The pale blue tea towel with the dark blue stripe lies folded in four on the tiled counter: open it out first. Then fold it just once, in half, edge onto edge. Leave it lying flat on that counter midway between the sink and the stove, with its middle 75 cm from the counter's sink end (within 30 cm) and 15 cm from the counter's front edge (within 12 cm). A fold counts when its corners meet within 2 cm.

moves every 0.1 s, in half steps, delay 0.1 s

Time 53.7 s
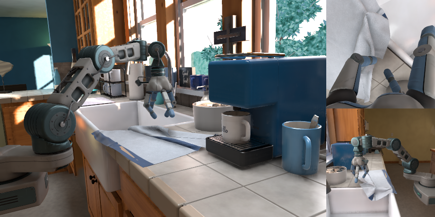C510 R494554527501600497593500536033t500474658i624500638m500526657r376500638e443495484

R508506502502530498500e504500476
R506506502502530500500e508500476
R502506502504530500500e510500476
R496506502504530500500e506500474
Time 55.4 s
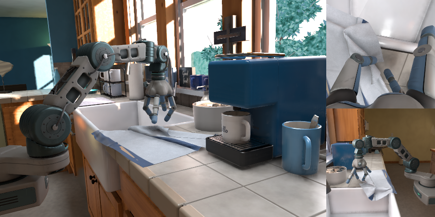C510 R492558528499600500599501486033t500474658i624500638m500526657r376500638e445494474

R500532500
R500532500
R500526500
R500518500
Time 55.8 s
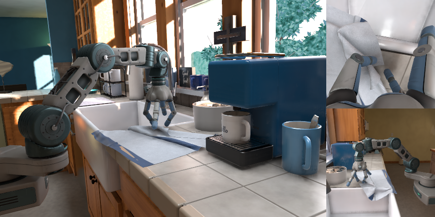C510 R492564528499600500599501486033t500474658i624500638m500526657r376500638e445495474

R500510500
R500508500
R500506500
hold
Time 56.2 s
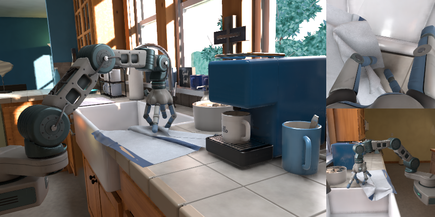C510 R492567528499600500599501486033t500474658i624500638m500526657r376500638e445495474

hold
R498502502t500505500m500495500
R496502502
R494502502t500505500m500495500
R496502500t500505500m500495500
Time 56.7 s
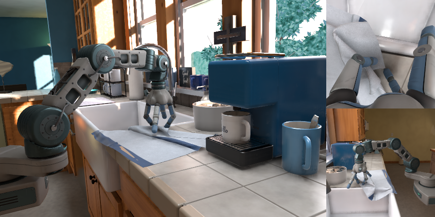C510 R492567528499600500599501486025t500479657i624500638m500522657r376500638e445495474

R496502500t500505500m500495500
R494502500t500505500m500495500
R494502502t500505500m500495500
R494502502t500505500m500495500
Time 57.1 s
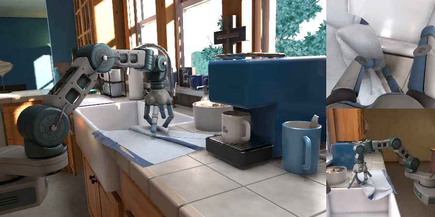C510 R491567528499600501599501486015t500484657i624500638m500518657r376500638e444495473

R494502502t500505500m500495500
R494502500t500505500m500495500
R494502500t500505500m500495500
R494502500t500505500m500495500
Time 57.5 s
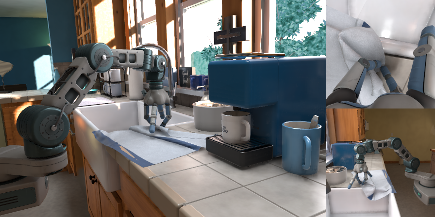C510 R489567528499600501599501486003t500491657i624500638m500512658r376500638e444494473

R494502500t500505500m500495500
R494504500t500505500m500494500
R496504500m500493499
Rt500503499
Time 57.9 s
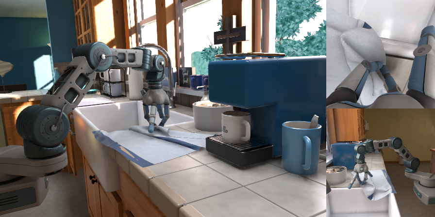C510 R489567528499600501599501485000t500494659i624500638m500510659r376500638e443494473

Rt500507497i499500501m500490495r501500501
Rt500508496i496500504m500488494r504500504
R496504500i494500505r506500505
R498494502500500500500t500508496i494500505r506500505
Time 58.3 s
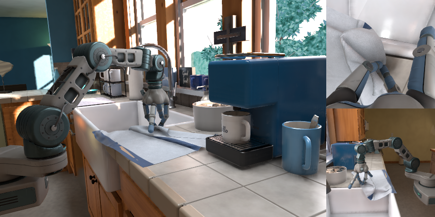C510 R489566528499600501599501486000t500495659i622500640m500509660r378500640e443494473

R500480506502500496500i495500504r505500504
R502464508504500494500i493500505r506500505
R502458508504500492500r506500505
R504464506504500494500i494500504r504500503
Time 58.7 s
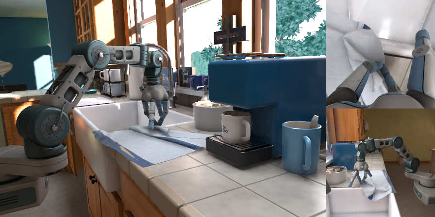C510 R489560530503600503599497485000t500495659i613500647m500509660r386500647e441492473

R502474506502500494500i495500504r500500499
R502484502i495500503
R500494502i498500501
Rt500499498i505500496m500496497r495500496
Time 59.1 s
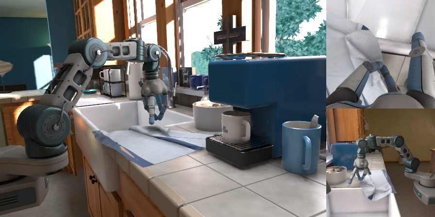C510 R489556531506600504599495486000t500495659i608500651m500509660r387500647e439491473

Ri510500493r493500494
Ri511500492m500497498r493500494
Rt500502498i509500493m500495497r495500495
Rt500504498i504500497m500494497r499500499
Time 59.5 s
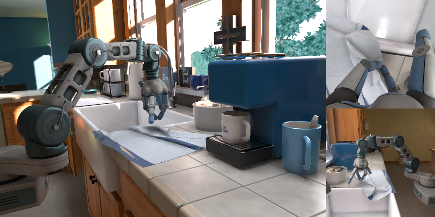C510 R489556531506600504599495485000t500493658i618500644m500509659r380500642e439491473

Ri499500500m500493496r502500502
Ri497500503r504500504
Ri496500503r506500504
Ri496500503m500494497r502500501
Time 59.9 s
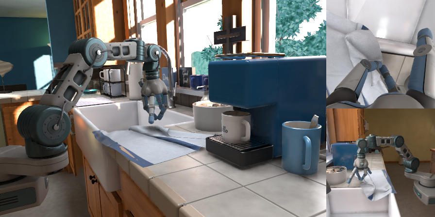C510 R489556531506600504599495485000t500493658i618500643m500508658r381500643e439491473

Rr501500501
Rt500503498i497500502r503500502
hold
Rr502500502
Ri499500501r502500501
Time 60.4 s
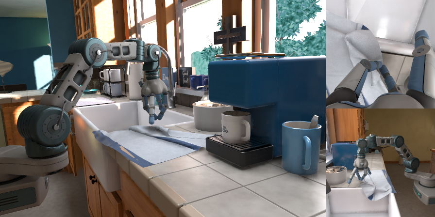C510 R489556531506600504599495485000t500493658i614500646m500508658r386500646e439491473

R500500498t500501499m500497497r501500500
R502502498500500502500t500492500i504500497m500507499r496500497
R504504496498500504500t500479502i509500493m500517500r490500492
R506504496t500483500i510500491m500519500
R504504496498498504500t500488499i507500494r493500494
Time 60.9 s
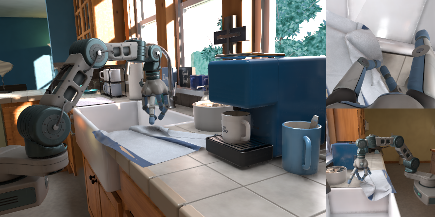C510 R490557530505600503599496485011t500484658i617500644m500514657r383500644e440491473

R502502496t500496499
R504504496498500502500m500502500
R502504496498500504500
R502504496498500504500
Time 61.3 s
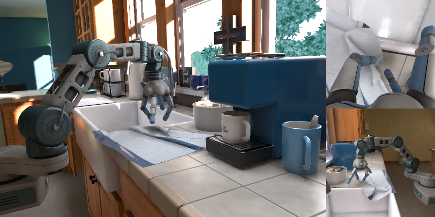C510 R491558529503600502599498486036t500472657i624500638m500528657r376500638e442492473

R504504496498500502500t500501500m500499500
R504502496498500502500
hold
hold
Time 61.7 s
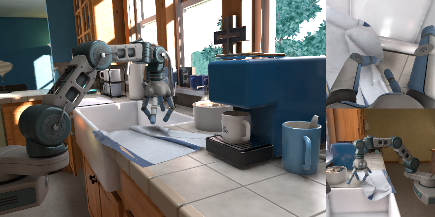C510 R491558528500600500599500486035t500473657i624500638m500527657r376500638e443493474

hold
R484508500500490500500e494504492
R474516500500482500500
R476524500500484500500
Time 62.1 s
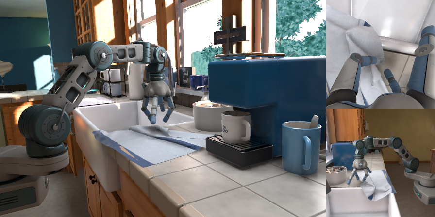C510 R490559528500600500599500489034t500473657i624500638m500527657r376500638e443493473

R484530500500488502500
R492528500
R498518498
R500512500
